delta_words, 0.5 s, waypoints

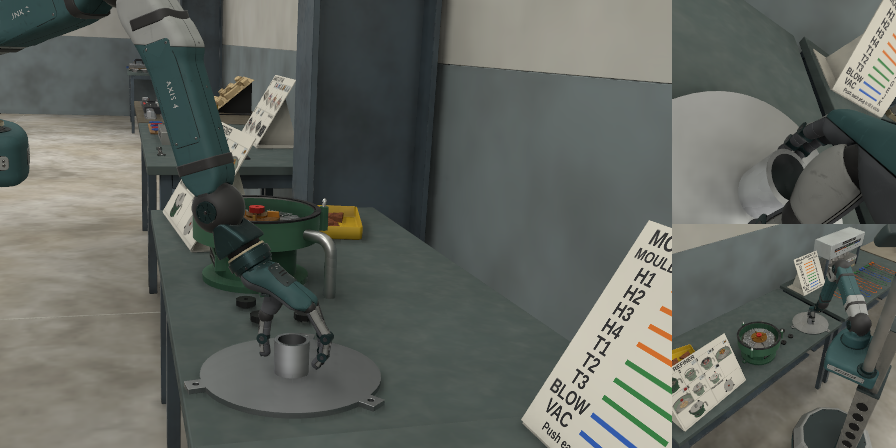R -47 443 1066, 0 100 0, 94 0 -35, 70, tips 15 7 125, 23 92 126, 6 92 125. Base. Camera 482, 1 23 97, 100 -4 0

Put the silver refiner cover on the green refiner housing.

R right 0 tipaway 0 close 11t500504499i500493499m500491500
